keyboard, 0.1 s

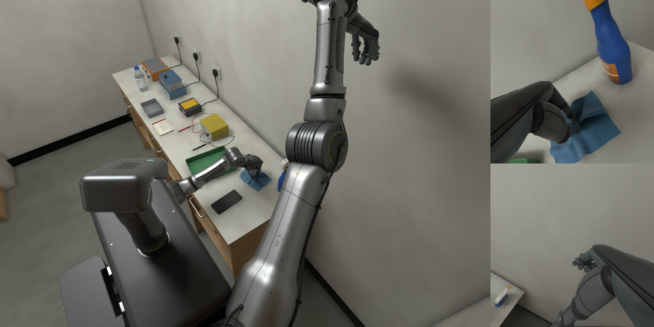R 258 411 732, 0 100 0, 83 0 56, 114, tips 18 -13 147, 25 124 148, 5 125 149, -15 125 145, -33 123 122. L 15 1164 955, 0 100 0, -71 0 -71, 0, tips 18 -46 148, 19 -64 149, 8 -52 82, -12 -49 73, -25 -48 66. Camera 2038, -2 74 67, 100 3 0

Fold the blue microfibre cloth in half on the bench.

L> a1 r6 s1 k1 j1 middle 0 0 1 little 0 1 1
